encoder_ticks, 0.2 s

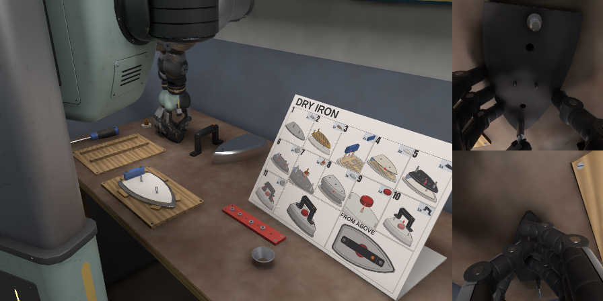R joints 90 -4 -120 72 -51 -1 41, 578 93 55, 19 14 -97, -62 78 -1, 0, tips 0 -4 144, 23 1 146, 0 9 149, -23 1 146. L joints 87 10 -126 51 -58 27 -89, 629 140 25, -11 -10 -99, 68 -73 0, 64, tips 0 37 144, 23 -54 146, 0 -45 146, -23 -34 146. Torso joints 785. Base. Camera -493 -552 550, 83 36 -43, 39 -92 -1
3077,2001,684,2873,1468,2042,2516,0,0,-4,144,23,1,146,0,9,149,-23,1,146,3034,2163,618,2634,1389,2360,1032,64,0,37,144,23,-54,146,0,-45,146,-23,-34,146,785,0,0,2048

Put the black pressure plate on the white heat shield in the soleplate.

3078,2001,684,2872,1468,2041,2516,0,0,-1,143,23,0,145,0,1,145,-23,1,145,3032,2164,618,2634,1391,2359,1032,95,0,58,143,23,-64,146,0,-60,146,-23,-50,146,785,0,0,2048
